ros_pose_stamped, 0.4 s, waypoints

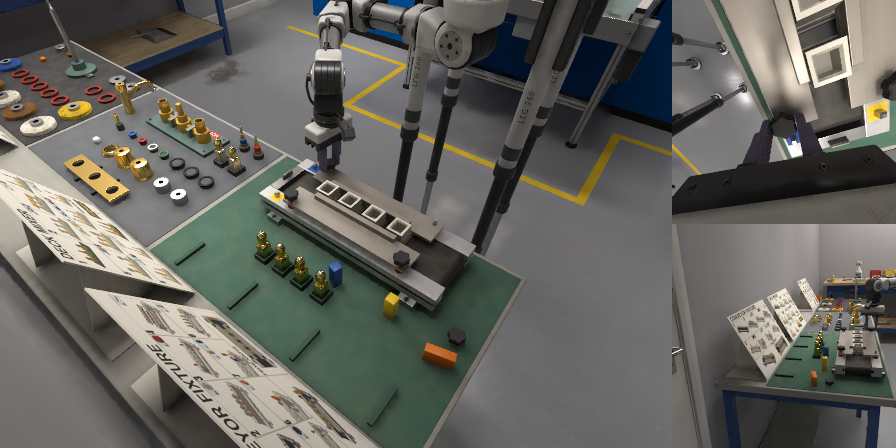R 511 -172 102, 0 0 -100, 99 -14 0, 32. Base. Camera 1120 324 715, -54 -42 -73, -61 79 0
pose: {position: {x: 0.5107, y: -0.1721, z: 0.1019}, orientation: {x: 0.756, y: 0.655, z: -0.001, w: 0.000}}
gripper: {position: 0.0324}
base: {forward: 0.0000, left: 0.0000, turn_left: 0.000}

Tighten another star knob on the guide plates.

pose: {position: {x: 0.5126, y: -0.1710, z: 0.1009}, orientation: {x: 0.964, y: 0.265, z: -0.002, w: 0.000}}
gripper: {position: 0.0225}
base: {forward: -0.0001, left: -0.0001, turn_left: 0.000}
